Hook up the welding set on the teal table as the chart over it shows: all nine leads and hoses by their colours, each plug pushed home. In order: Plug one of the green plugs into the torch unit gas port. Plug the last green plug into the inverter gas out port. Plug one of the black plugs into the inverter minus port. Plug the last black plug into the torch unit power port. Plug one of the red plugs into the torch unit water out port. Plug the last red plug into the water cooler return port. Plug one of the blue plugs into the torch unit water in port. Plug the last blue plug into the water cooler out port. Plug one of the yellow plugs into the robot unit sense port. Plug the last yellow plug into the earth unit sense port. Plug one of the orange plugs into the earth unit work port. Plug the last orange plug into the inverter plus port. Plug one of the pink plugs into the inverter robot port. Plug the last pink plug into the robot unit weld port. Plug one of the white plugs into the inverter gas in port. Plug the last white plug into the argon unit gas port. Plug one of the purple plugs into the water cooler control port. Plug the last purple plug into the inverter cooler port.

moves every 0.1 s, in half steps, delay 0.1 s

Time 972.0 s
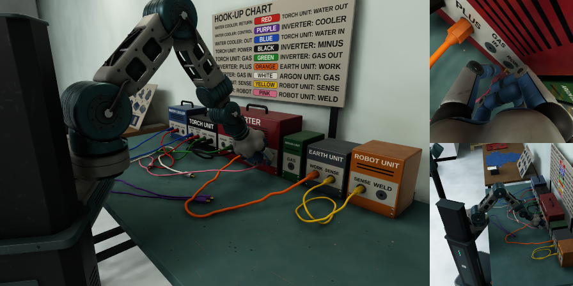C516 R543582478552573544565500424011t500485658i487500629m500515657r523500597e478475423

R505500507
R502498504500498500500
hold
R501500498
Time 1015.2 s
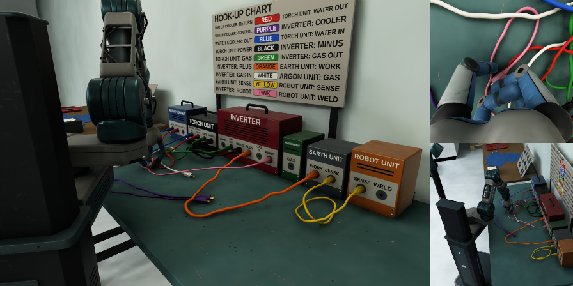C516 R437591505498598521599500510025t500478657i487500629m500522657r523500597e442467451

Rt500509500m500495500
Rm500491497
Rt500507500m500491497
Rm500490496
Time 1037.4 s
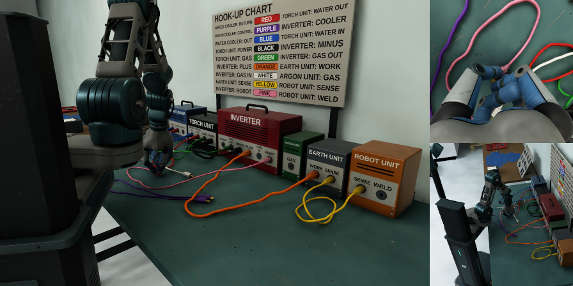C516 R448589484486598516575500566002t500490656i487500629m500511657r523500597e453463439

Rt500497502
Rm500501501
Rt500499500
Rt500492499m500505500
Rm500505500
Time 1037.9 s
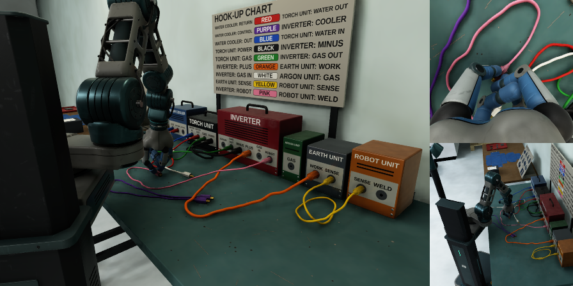C516 R448589484486598516574500567005t500488658i487500629m500511658r523500597e453463438

Rt500492500m500505500
Rm500505500
Rm500506500
Rm500505500
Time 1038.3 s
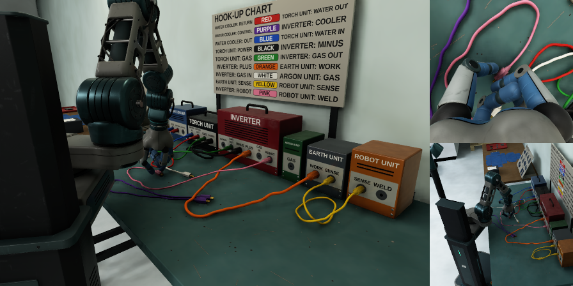C516 R448589484486598516574500567019t500479657i487500629m500517657r523500597e453463438

hold
hold
hold
hold
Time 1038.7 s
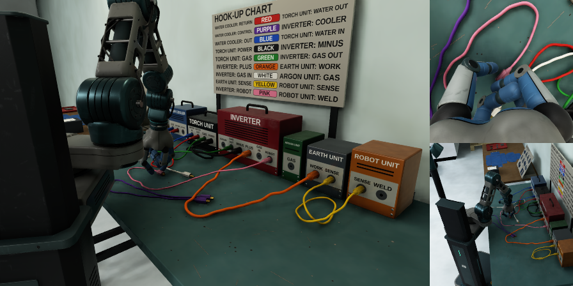C516 R448589484486598516574500567024t500478657i487500629m500522657r523500597e453463438

R503502503505500504500
R509502505509498508500
R515504505511496512500
R513504503512496513500
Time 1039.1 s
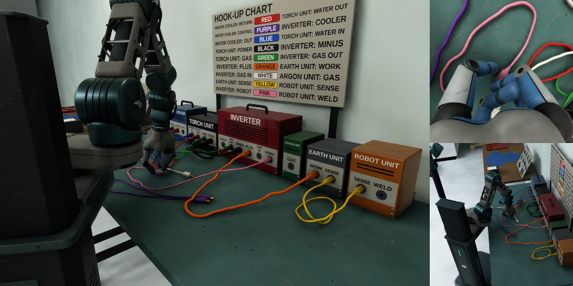C516 R450590485481596520573500568024t500478657i487500629m500522657r523500597e456464438

R509506502512498510500
R503508500512500510500
R501510498512500510500
R501508498511500509500
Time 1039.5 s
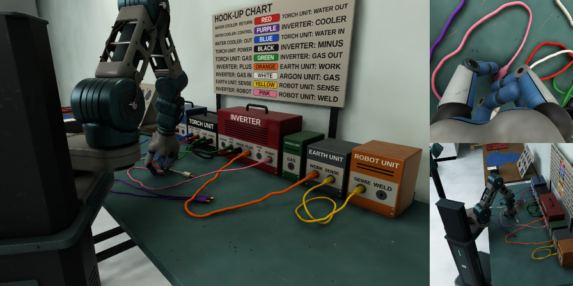C516 R450591486474593527573500569024t500478657i487500629m500522657r523500597e460466437

R501506498506500505500
hold
R500500500
Rt500499500
hold
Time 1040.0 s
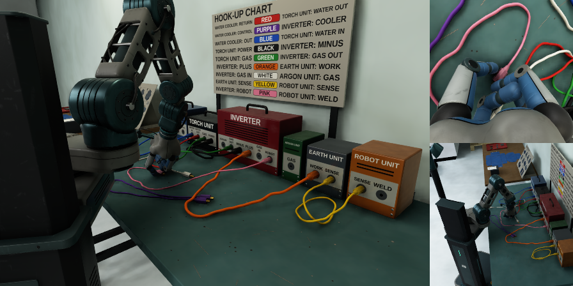C516 R451592485471591531573500569025t500478657i487500629m500522657r523500597e463468436

hold
R500502500
R500504500
Rm500501500
hold
Rt500501501
Rm500502501
R500502500500500500500
Rt500499501m500500501
R500500500
Rt500498500
Rt500497500m500499499
R500502500t500497499
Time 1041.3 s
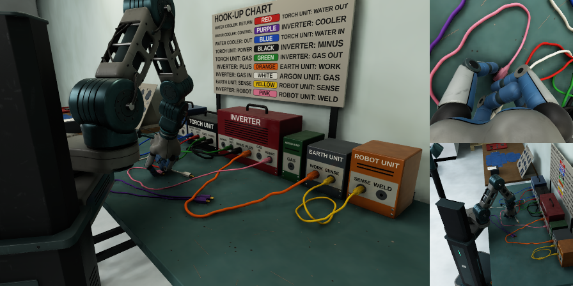C516 R451592485471591530573500569025t500478658i487500629m500522658r523500597e463468436

Rt500499499
Rt500501499
Rt500508500m500496499
Rt500507501m500494499
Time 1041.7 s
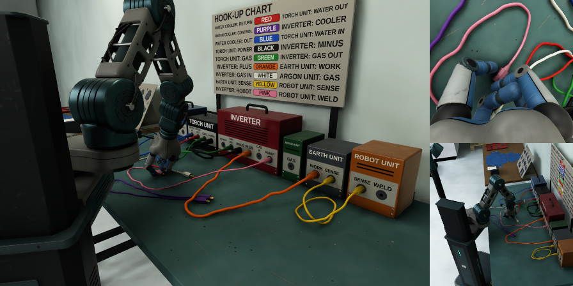C516 R451592485471591531573500569023t500479657i487500629m500521657r523500597e463468436

Rt500507501m500491497
Rt500508501m500491497
Rm500490496
Rt500508500m500490495
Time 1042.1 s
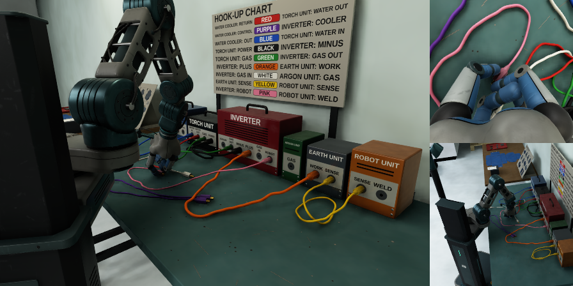C516 R450591485471591530573500569012t500485660i487500629m500515656r523500597e463468436

Rt500512497m500490495
Rt500514493
hold
Rt500507494
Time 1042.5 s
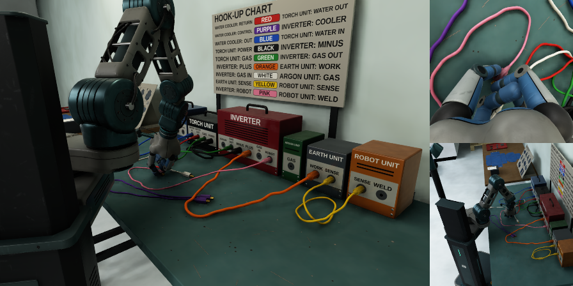C516 R450591485471591530573500569009t500487660i487500629m500515656r523500597e463468436

Rt500505495
Rt500504495
Rt500507494
Rt500493498m500505499
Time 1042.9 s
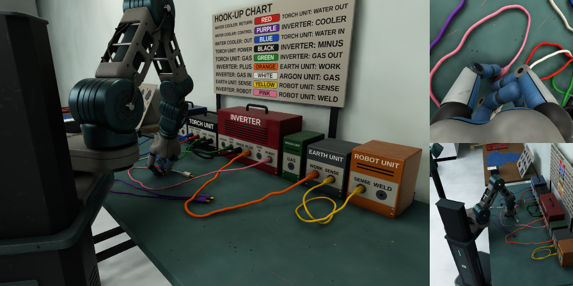C516 R451592485471591531573500569010t500485658i487500629m500514655r523500597e463468436

hold
Rt500493498
Rt500491501m500505499
Rt500495502m500505500
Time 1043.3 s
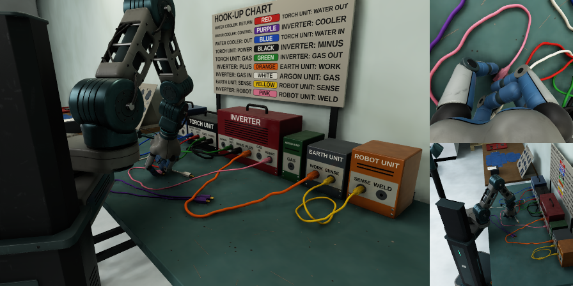C516 R451592485471591530573500569024t500477655i487500629m500519654r523500597e463468436

Rt500499502m500504501
Rt500503501m500500502
Rt500505501m500499502
Rt500506501m500500502
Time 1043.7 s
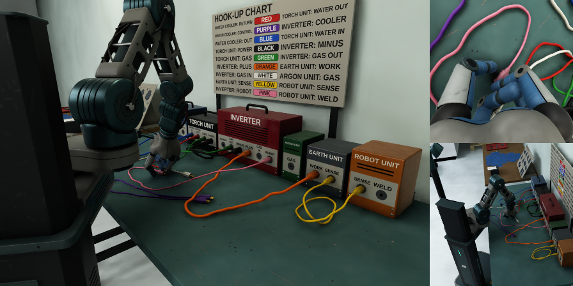C516 R451592485471591530573500569027t500476658i487500629m500522655r523500597e463468436

Rt500505500
hold
Rt500499499
Rt500494499
Rt500491499
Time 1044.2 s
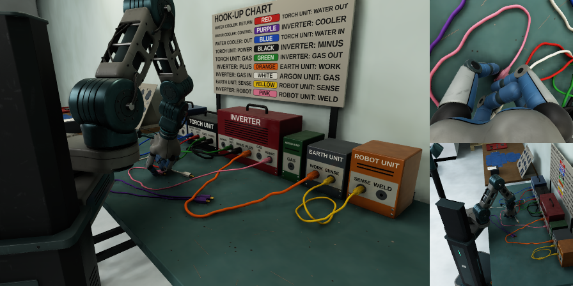C516 R451592485471591530573500569023t500481658i487500629m500523657r523500597e463468436

R500500500505500504500t500490499
R501500498511500512500t500495501
R503502497517500517500t500502501
R503502497520500517500t500506501
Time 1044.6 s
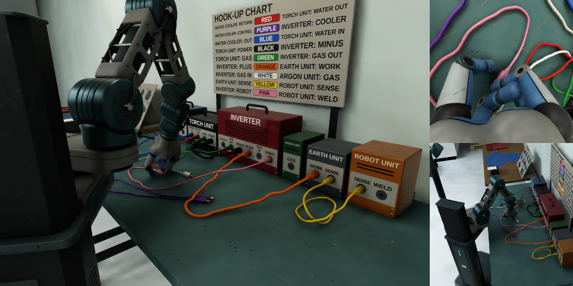C516 R451592485468589533573500569033t500471657i487500629m500523657r523500597e465469436

R504502498520500517500t500508500
R503504500520500517500t500510500
R504504498518500518500t500506500
R503504497518502518500t500502500
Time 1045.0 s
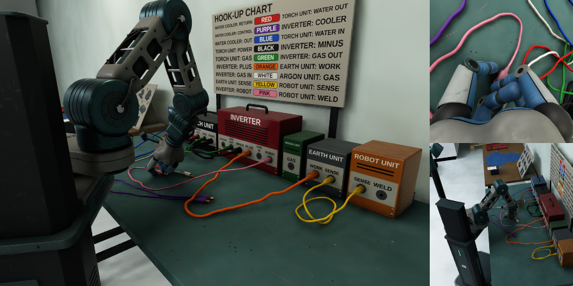C516 R451592485458579545572500569024t500480658i487500629m500523657r523500597e474475433

R503502497517500514500t500496500
Rt500492500
R500500500t500492500
Rt500498500
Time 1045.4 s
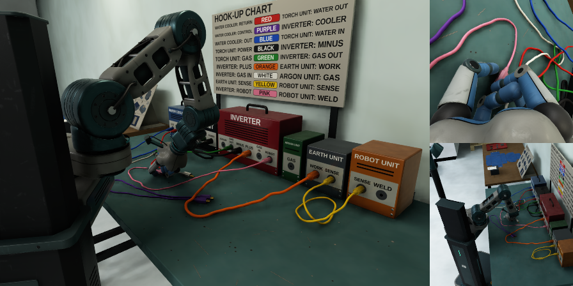C516 R451592485451569552573500569027t500477658i487500629m500523657r523500597e482482430

hold
Rt500503500
hold
R504502501497500500500t500501500
R506502502496500499500
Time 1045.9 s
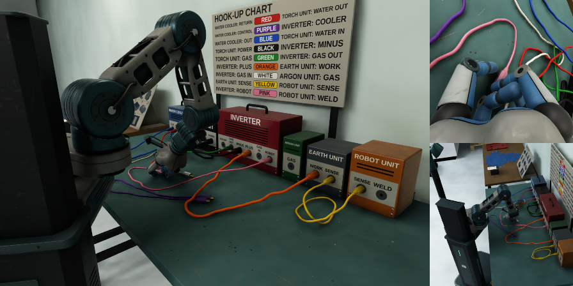C516 R451592485451569552573500569026t500477658i487500629m500523657r523500597e482482430

hold
hold
hold
hold
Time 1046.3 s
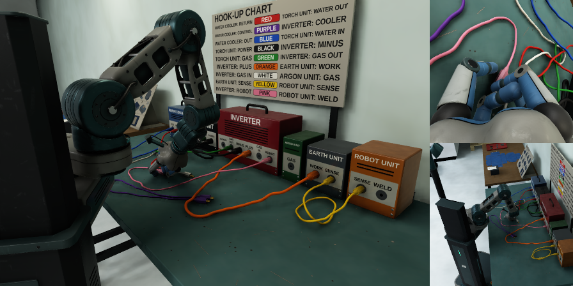C516 R452592485451571551573501569026t500477657i487500629m500523657r523500597e481482431

Rt500507501m500494499
Rm500492498
Rt500506501m500492498
R502502501m500492498
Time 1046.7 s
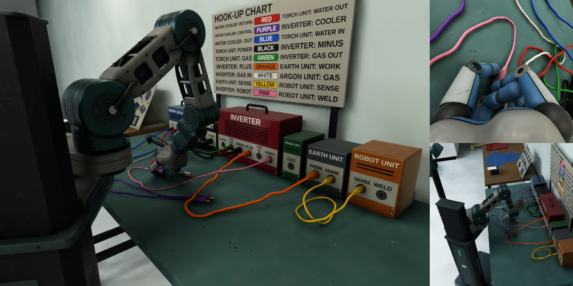C516 R452592485451570551572501569015t500483659i487500629m500517656r523500597e481482431

Rm500492498
Rm500492497
Rm500491497
Rm500492497
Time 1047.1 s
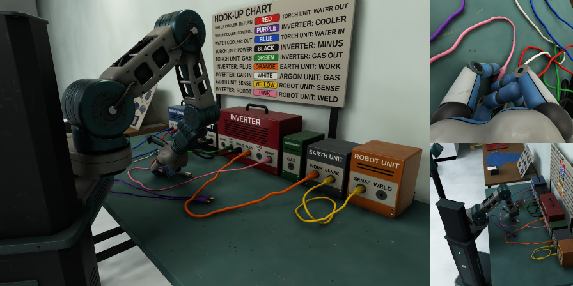C516 R452592485451570551573501569013t500483660i487500629m500514656r523500597e481482431

Rm500493497
Rt500503499
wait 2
Rt500513496m500489494
hold
Rt500515494
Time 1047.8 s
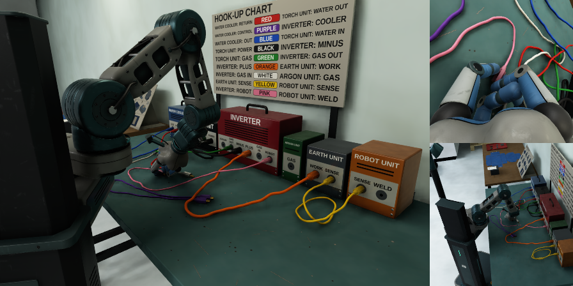C516 R452592485451570551572501569011t500483660i487500629m500513656r523500597e481482431

Rt500519490
Rt500520489
hold
Rt500519489
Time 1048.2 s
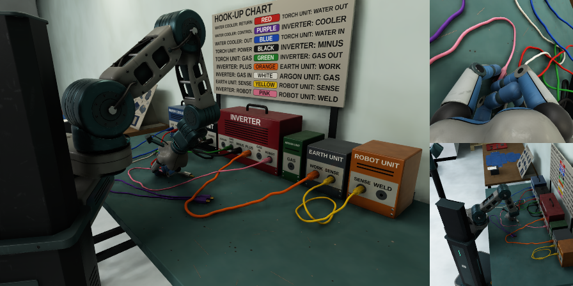C516 R452592485451570551573501569011t500487659i487500629m500517657r523500597e481482431

Rt500517489
Rt500515490
hold
hold
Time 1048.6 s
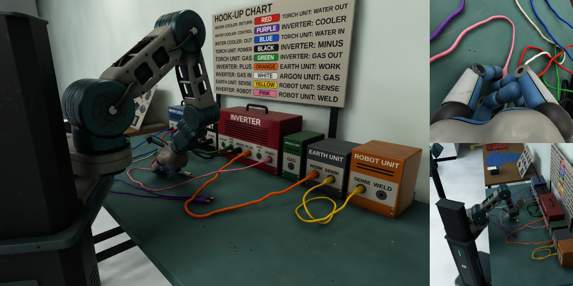C516 R452592485451570551572501569011t500490657i487500629m500520658r523500597e481482431

hold
hold
R501490498
R501474496
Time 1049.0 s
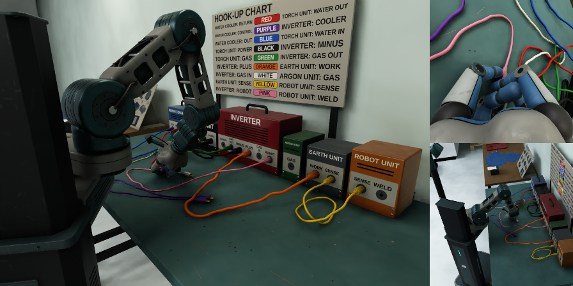C516 R452592485451570551572500569011t500490656i487500629m500520658r523500597e481482431

R505458488498500499500
R507450480497498497500e471458457
R514444465495496496500
R500500500500500500500
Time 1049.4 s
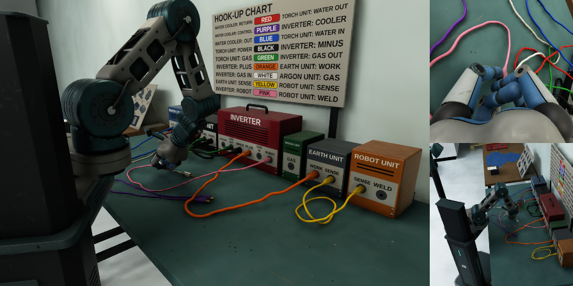C516 R453585483452572550572500569011t500491656i487500629m500521659r523500597e477475425

hold
R494520516
hold
hold
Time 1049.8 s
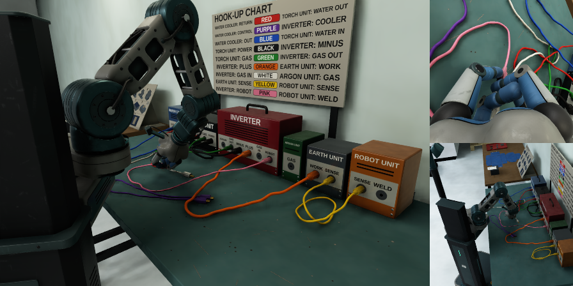C516 R453585483452572550572501569011t500491656i487500629m500521659r523500597e477475425

hold
hold
hold
R500482497
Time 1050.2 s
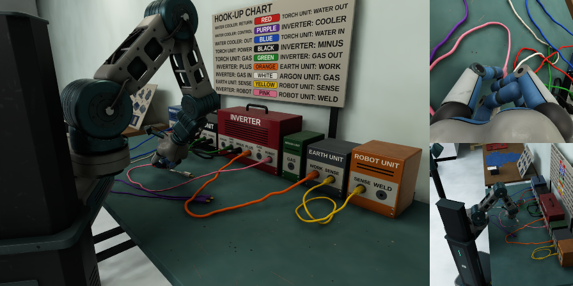C516 R453585483452572550572500569011t500491656i487500629m500521659r523500597e477475425

R501468496498500499500
R502458491492500491500
R502456489483500483500
R500452487476500479500
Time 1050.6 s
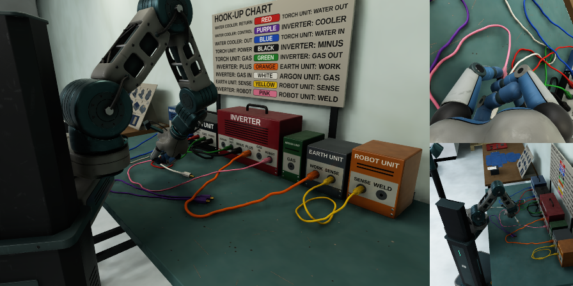C516 R453579482454574549573500569011t500491656i487500629m500521659r523500597e473470422

R502452486474502478500
R500454487475502476500
R499456489477500478500
R501460493483500483500
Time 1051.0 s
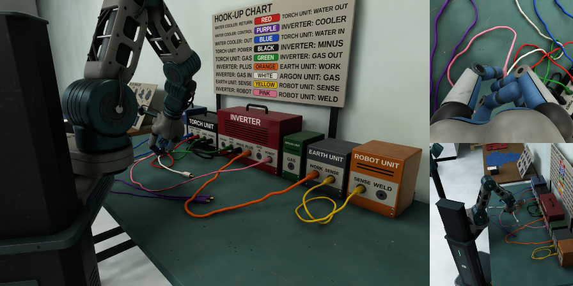C516 R454569478469589534573500568011t500491656i487500629m500521659r523500597e455457413

R501466496488500490500
R500480497
hold
hold
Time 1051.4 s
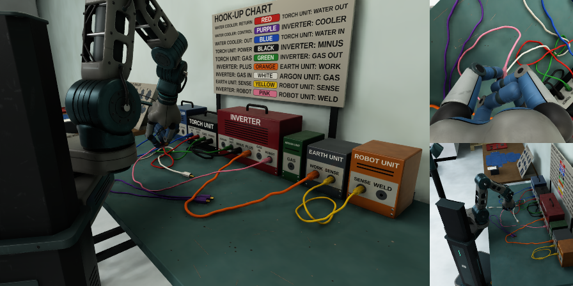C516 R454563477474593528573500568011t500491656i487500629m500521659r523500597e452455410

hold
hold
R500502500
hold
R500502500
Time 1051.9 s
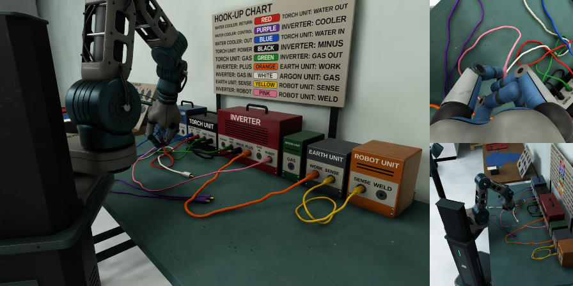C516 R454564477474593528573500568011t500491656i487500629m500521659r523500597e452455410

hold
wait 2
B500500497
B500500489
B500500476
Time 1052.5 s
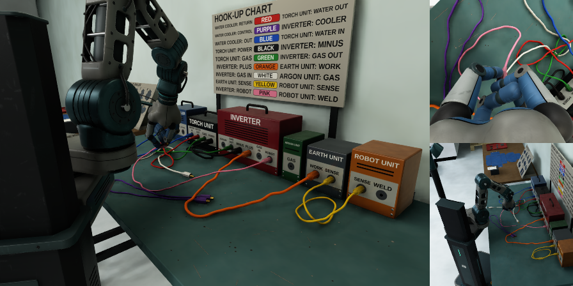C516 R454564477474593528573500568011t500491656i487500629m500521659r523500597e452455410

R503494500 B500500463
B500500452
R501498498500502500500 B500500442
B500500435
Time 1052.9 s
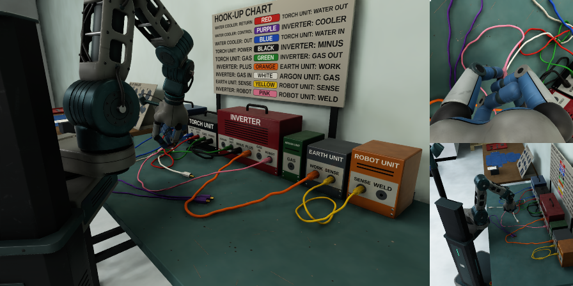C516 R464563470478593531581500558011t500491656i487500629m500521659r523500597e453455403

B500500429
B500500426
B500500423
B500500424
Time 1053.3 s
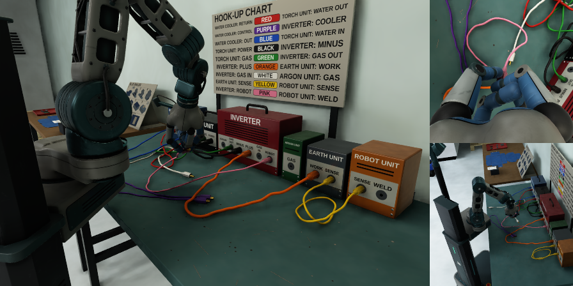C516 R479563456485593535592500539011t500491656i487500629m500521659r523500597e454455393

B500500426
B500500431
B500500438
B500500446
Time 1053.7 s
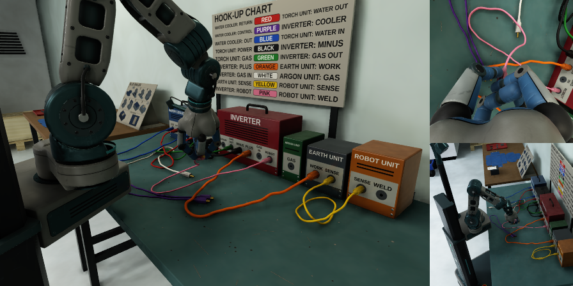C516 R490563439493593537598500518011t500491656i487500629m500521659r523500597e452455383

B500500456
B500500468
B500500480
R500500502
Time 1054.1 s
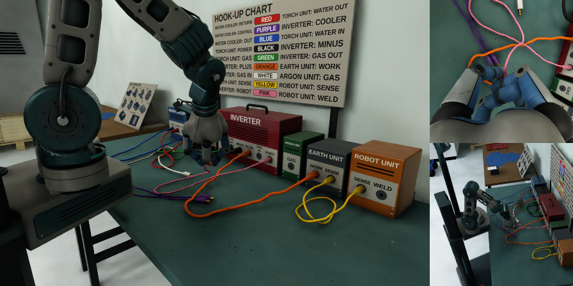C516 R495563429498593538600500507011t500491656i487500629m500521659r523500597e451455379

R500504502
hold
hold
hold
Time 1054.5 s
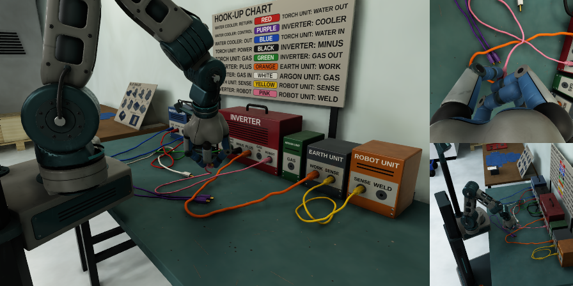C516 R495564428498593538600500505011t500491656i487500629m500521659r523500597e451455378

E503500
E519500
E549500
E581500
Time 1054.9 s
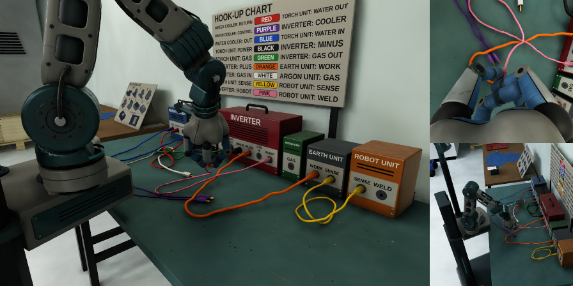C516 R495564428498593538600500505011t500491656i487500629m500521659r523500597e451455378

E603500
E605500
R500494500 E586500
E553500
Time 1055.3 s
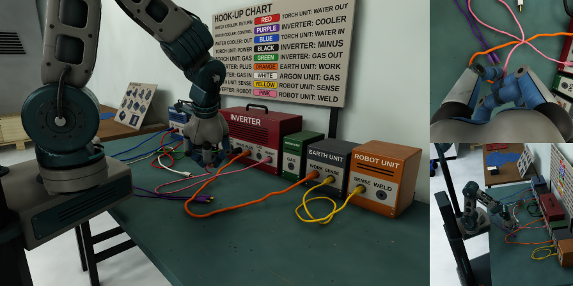C516 R495564428498593538600500505011t500491656i487500629m500521659r523500597e451455378

hold
hold
hold
hold
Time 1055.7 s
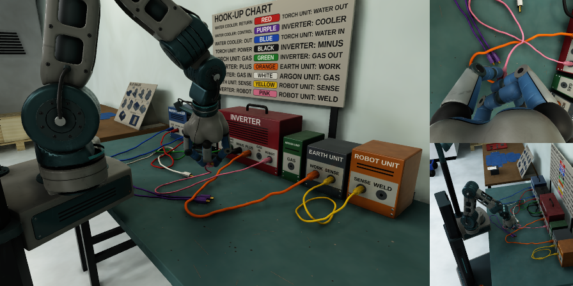C516 R495563428498593538600500505011t500491656i487500629m500521659r523500597e450455378

hold
hold
R507498480
R515498461500498500500
R525504447502486501500
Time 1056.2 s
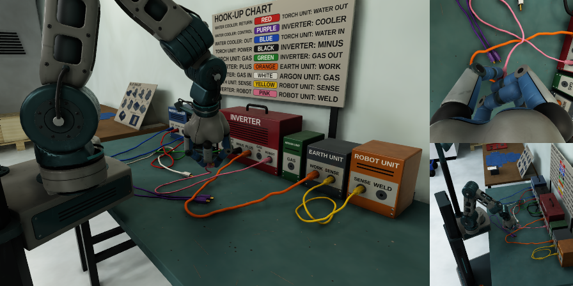C516 R496563426498593538600500505011t500491656i487500629m500521659r523500597e450455378

R532512440502474501500
R545518436503464500500
R552528436503458500500
R558528438502456501500
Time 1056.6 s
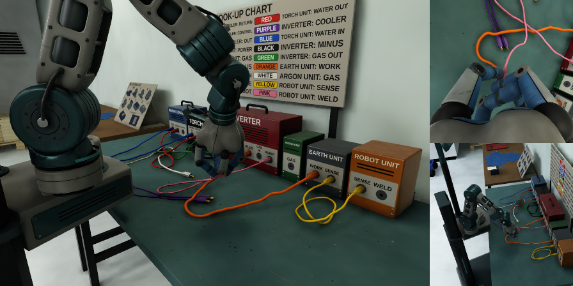C516 R505566411489592538596500529011t500491656i487500629m500521659r523500597e462459374

R563532441502456501500
R563534444502456501500
R565540448502456501500
R568542452502454501500e584568488
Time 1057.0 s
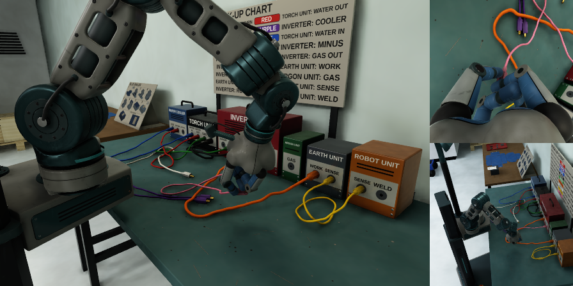C516 R518573399476591534582500558011t500491656i487500629m500521659r523500597e480469371

R570542456502454501500
R567542459502456501500
R567542464502458501500
R561540469500462500500
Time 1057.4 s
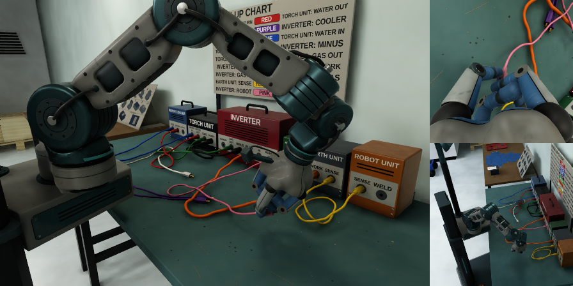C516 R530581391465590528562500579011t500491656i487500629m500521659r523500597e493481369

R553536473500466500500
R544530479499472502500
R536526484497478500500
R528520488498486499500
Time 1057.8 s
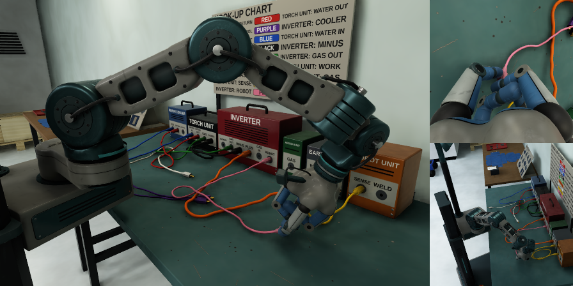C516 R540589385458589519541500591011t500491656i487500629m500521659r523500597e507497371

R518512491
R512506496
R504502501
R502500501498500499500
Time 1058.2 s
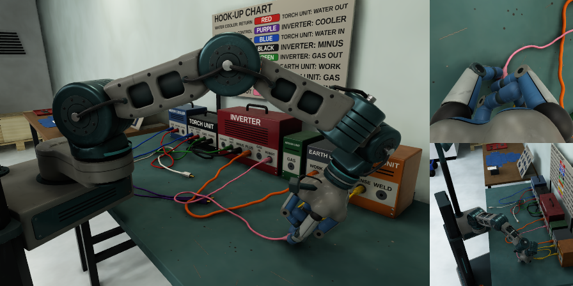C516 R543591383458589518538500592011t500491656i487500629m500521659r523500597e509500371

hold
hold
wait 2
R500502500
hold
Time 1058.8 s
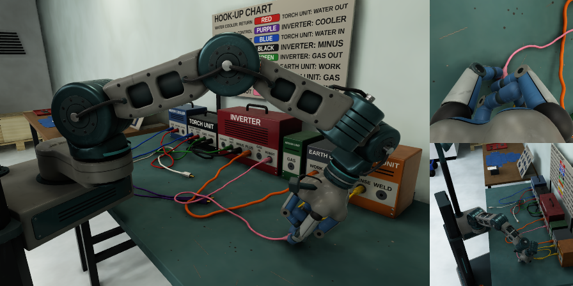C516 R543591383458589517538500592011t500491656i487500629m500521659r523500597e509500371

R500502500
hold
hold
hold
Rt500493500m500499498
